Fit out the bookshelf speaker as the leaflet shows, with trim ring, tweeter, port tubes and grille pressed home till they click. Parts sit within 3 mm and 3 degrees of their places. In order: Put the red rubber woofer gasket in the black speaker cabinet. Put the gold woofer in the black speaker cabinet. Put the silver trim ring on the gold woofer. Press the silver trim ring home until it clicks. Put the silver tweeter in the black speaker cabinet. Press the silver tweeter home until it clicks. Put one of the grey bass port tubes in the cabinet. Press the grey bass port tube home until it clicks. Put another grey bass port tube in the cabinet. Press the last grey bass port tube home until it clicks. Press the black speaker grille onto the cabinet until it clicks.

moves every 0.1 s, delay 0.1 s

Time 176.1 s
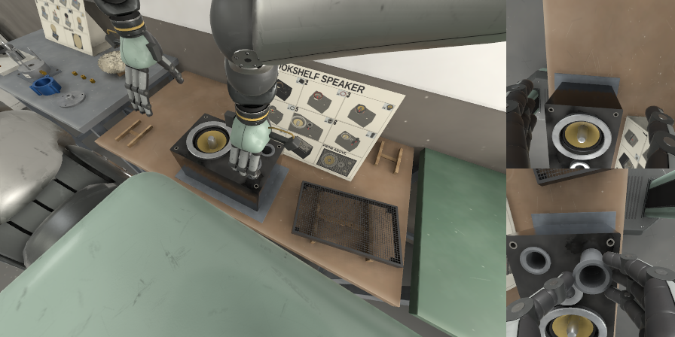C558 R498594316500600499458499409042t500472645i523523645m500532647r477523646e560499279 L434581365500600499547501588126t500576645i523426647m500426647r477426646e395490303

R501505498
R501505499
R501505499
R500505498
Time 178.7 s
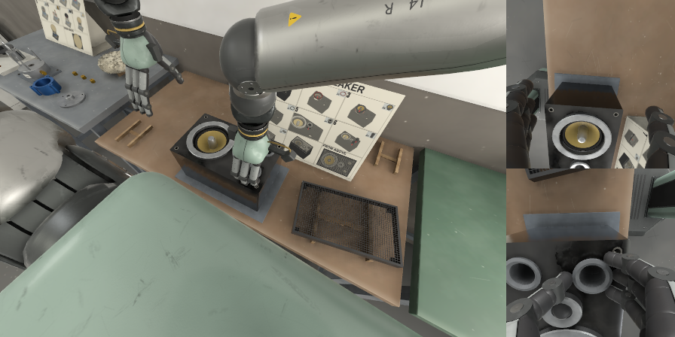C558 R498604316500600499458499409047t500469645i523525645m500534647r477525646e560504282 L434581365500600499547501588126t500576645i523426647m500426647r477426646e395490303

R500498498i500508501m500503500r500508501
R500496498
R500495498m500498500
R500496498i500502500m500497500
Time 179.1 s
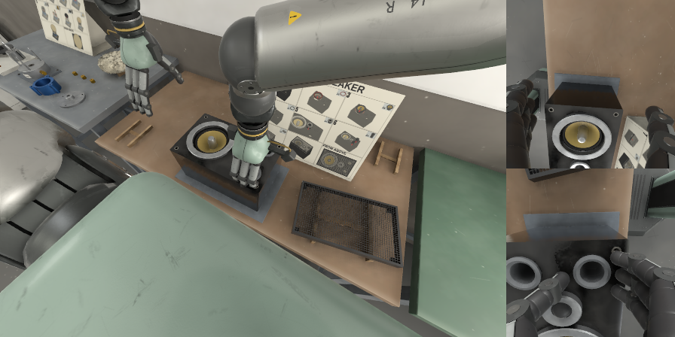C558 R498603316500600499458499409054t500465645i523532646m500537647r477532647e560504282 L434581365500600499547501588126t500576645i523426647m500426647r477426646e395490303

R500496498
R500496498
hold
hold
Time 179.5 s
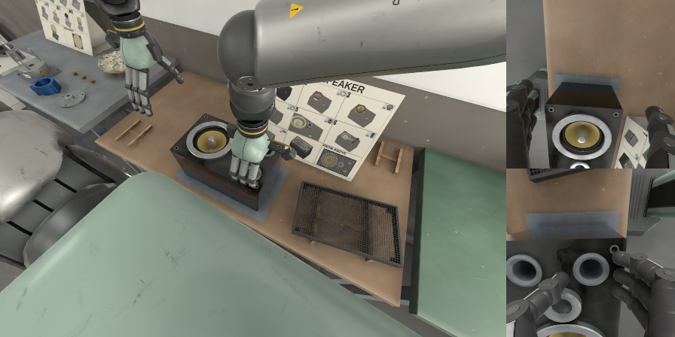C558 R498601316500600499458499409052t500465645i523534646m500535647r477533647e560503282 L434581365500600499547501588126t500576645i523426647m500426647r477426646e395490303

hold
Rt500503500i500497500m500496500r500496500
Rt500507500i500493500m500493500r500493500
Rt500510500i500490500m500490500r500490500
Rt500511500i500489500m500489500r500493500
Rt500504499i500499500m500497499r500498500
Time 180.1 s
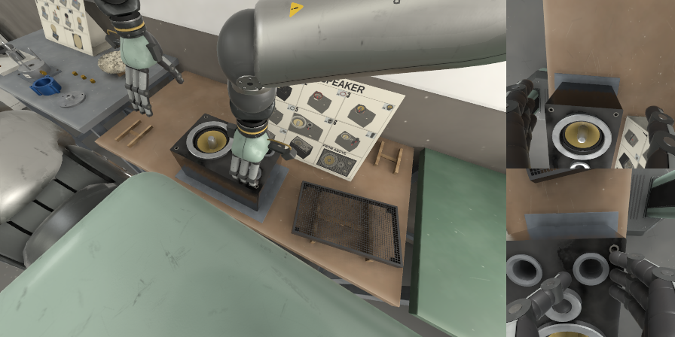C558 R498601316500600499458499409042t500469645i523529646m500529647r477528647e560503282 L434581365500600499547501588126t500576645i523426647m500426647r477426646e395490303

Rt500501500i500500501m500499500r500499500
Rt500502500i500498500m500497500r500496500
Rt500502500i500499500m500499500r500499500
Rt500507498i500496499m500496499r500497499
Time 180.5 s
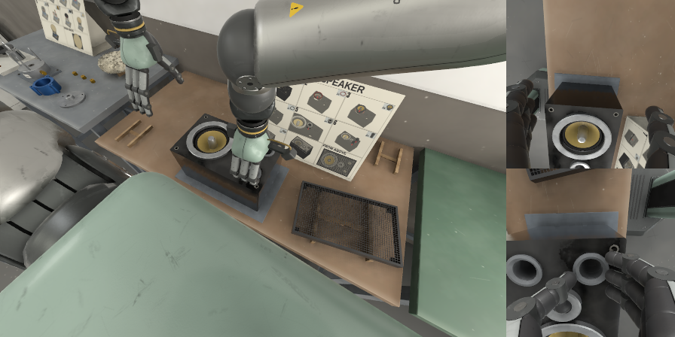C558 R498601316500600499458499409031t500474645i523524647m500524647r477523647e560503282 L434581365500600499547501588126t500576645i523426647m500426647r477426646e395490303

Rt500502500i500497500m500498500r500498500
Rt500502500i500498500m500498500
Rt500505499i500497499m500497499r500496499
Rt500499500i500499500m500499500r500500501
R500499499t500503499i500498499m500498499r500498499
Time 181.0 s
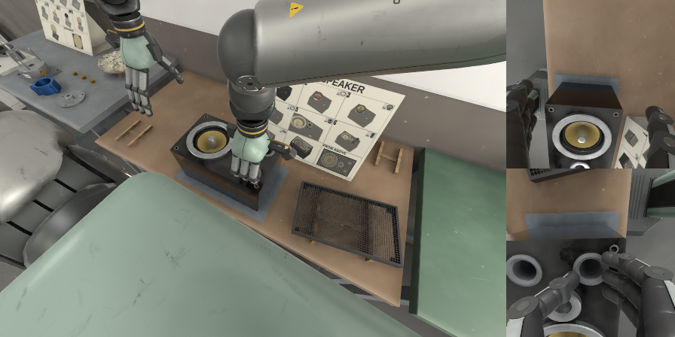C558 R498601316500600499458499409023t500479644i523521646m500520646r477520646e560503282 L434581365500600499547501588126t500576645i523426647m500426647r477426646e395490303

Rt500498501i500500501m500501501r500501501
hold
R501500498
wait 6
R501501498
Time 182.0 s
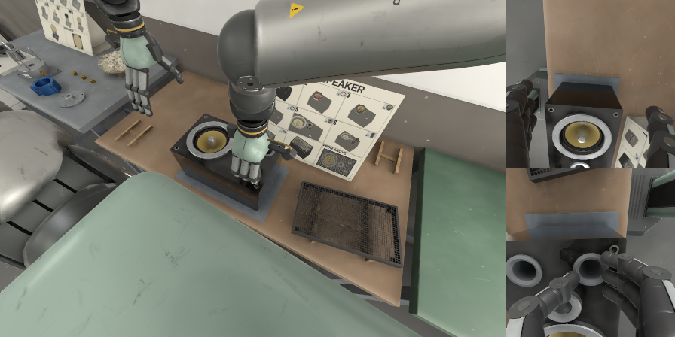C558 R498601316500600499458499409025t500478645i523521647m500521647r477521647e560503282 L434581365500600499547501588126t500576645i523426647m500426647r477426646e395490303

R501502499
R500503499
hold
R500502499
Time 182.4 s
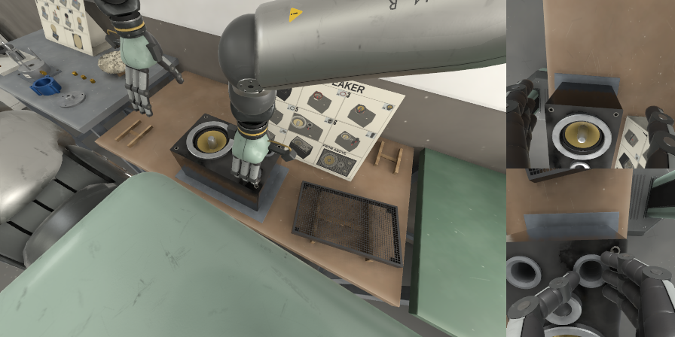C558 R498603316500600499458499409025t500478645i523521647m500521647r477521647e560503282 L434581365500600499547501588126t500576645i523426647m500426647r477426646e395490303

R500502499
R500502498
R500502499
R500503499
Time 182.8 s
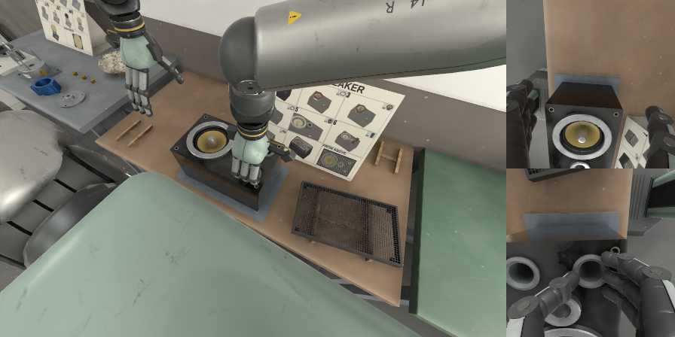C558 R498603316500600499458499409025t500478645i523521647m500520646r477521647e560504282 L434581365500600499547501588126t500576645i523426647m500426647r477426646e395490303

R500504499
R501505499
R501506499
R501507499
hold
R501508500m500501502
R501509500
R501510499m500501503
R501511499t500499501
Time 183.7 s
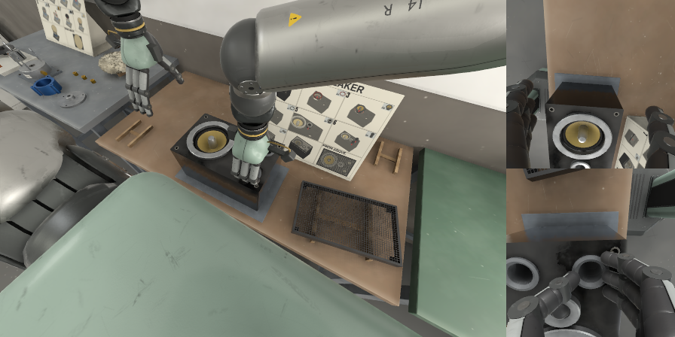C558 R498604316499600499458499409025t500478644i523521647m500521645r477521647e560505283 L434581366500600499547501588126t500576645i523426647m500426647r477426646e395491304

R500500500500500500500
R501500500
hold
Rm500500502
R500502498501500499500
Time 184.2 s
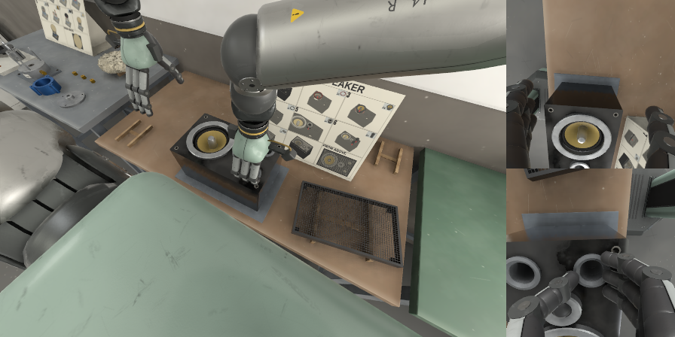C558 R498603316499600498458498409027t500477645i523521647m500521647r477521647e560504282 L434581366500600499547501588126t500576645i523426647m500426647r477426646e395490303

hold
Rt500501500m500500501r500499500
R501502498t500498500i500503500m500504501r500503500
R501500498t500494500i500506500m500509500r500506500
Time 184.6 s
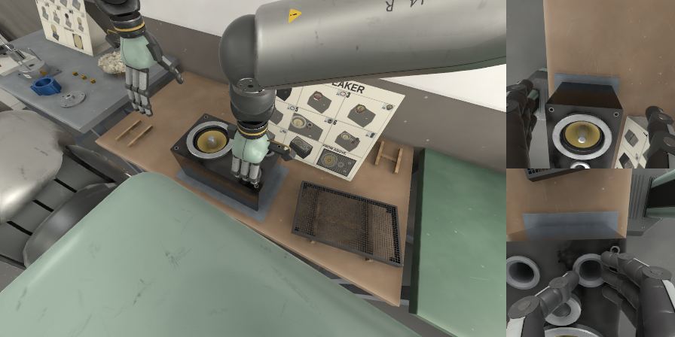C558 R498603316500600498458498409025t500477645i523521647m500520648r477520647e560504283 L434581365500600499547501588126t500576645i523426647m500426647r477426646e395490304

R501497498t500490500i500510500m500514500r500510500
R501494498t500488500i500511500m500519499r500512500
R500490498t500488500i500512500m500514499r500512500
R500487498t500487500i500512500m500510499r500512500
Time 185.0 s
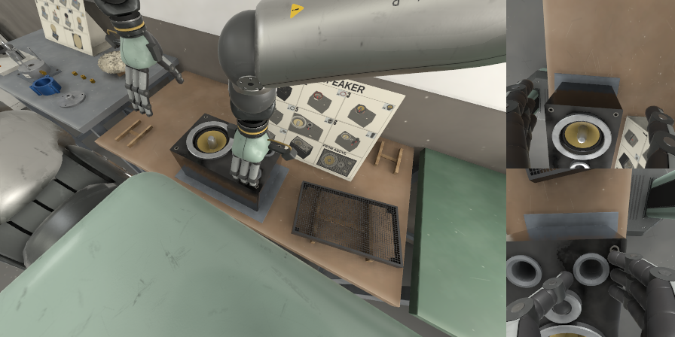C558 R498601316500600499458499409048t500468645i523531647m500534647r477531647e560503282 L434581365500600499547501588126t500576645i523426647m500426647r477426646e395490303

R503485498t500487499i500512499m500508499r500512499
R506485498t500487500i500512500m500509500r500512500
R510488496t500487500i500513500m500511500r500513500
R514492493t500487500i500513500m500512500r500513500
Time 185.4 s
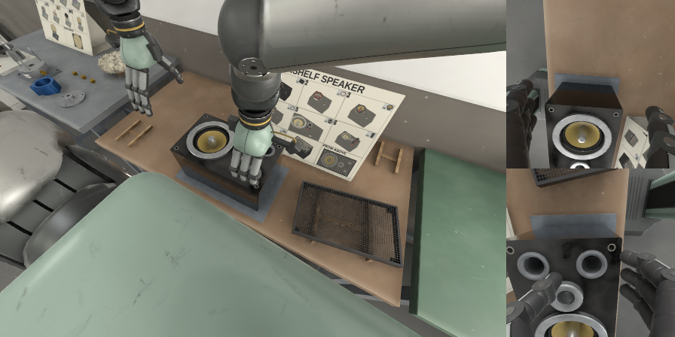C558 R499595315500600499458499409072t500455645i523544647m500545647r477544647e562500280 L434581365500600499547501588126t500576645i523426647m500426647r477426646e395490303

R520495492501499500500t500487500i500512500m500512500r500512500
R523497491t500487500i500512500m500512500r500512500
R526499490500499499500t500487500i500512500m500512500r500512500
R528500489500499499500t500487500i500512500m500512500r500512500
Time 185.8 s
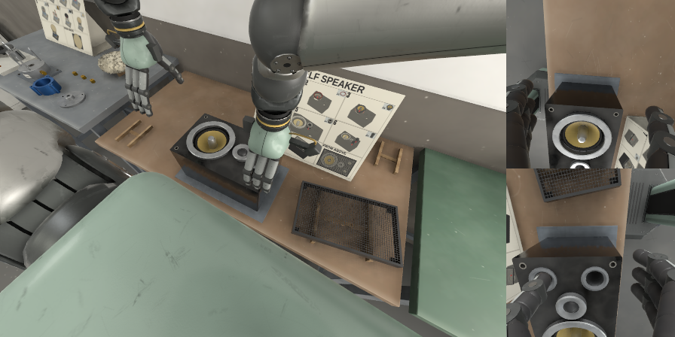C558 R508594312500600500459500409101t500441646i523559647m500559647r477559647e570498277 L434581365500600499547501588126t500576645i523426647m500426647r477426646e395490303

R527501489500499500500t500489500i500512500m500512500r500511500
R527501488500498500500t500487498i500511498m500511498r500511498e523497489
R528500488t500490497i500511496m500511496r500511496e522496487
R528499489500499500500t500487494i500511494m500511494r500511494
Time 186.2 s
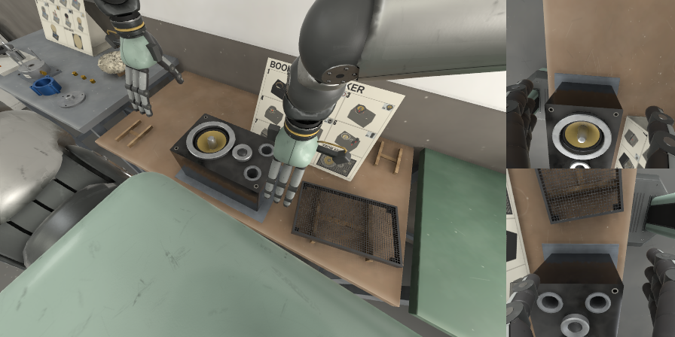C558 R520594308500600500461500408126t500427645i523573646m500573646r477573646e580498272 L434581365500600499547501588126t500576645i523426647m500426647r477426646e395491303

R529500490500499500500t500487492i500512493m500512493r500512493
R529500489t500485491i500512492m500512492r500512492
R528500489500499500500t500485490i500512492m500512492r500513492
R529499489t500486490i500513492m500513492r500513492
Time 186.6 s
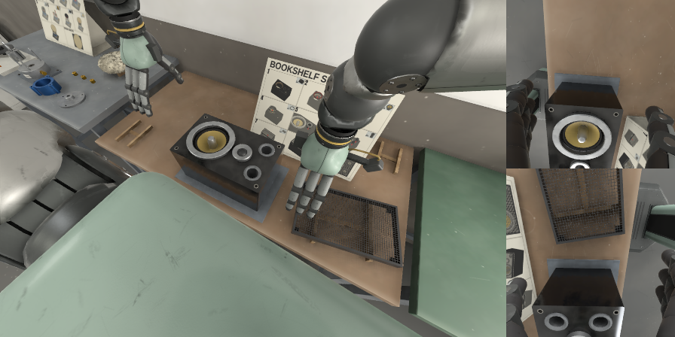C558 R534594303500600500462500407126t500411636i523588637m500588637r477588638e594497264 L434581365500600499547501588126t500576645i523426647m500426647r477426646e395491303

R529499489500498499500t500487488i500513491m500513491r500514491
R527499489t500490491i500510493m500510493e517498483
R527501488500499500500m500506496e518499481
R527503488500499500500
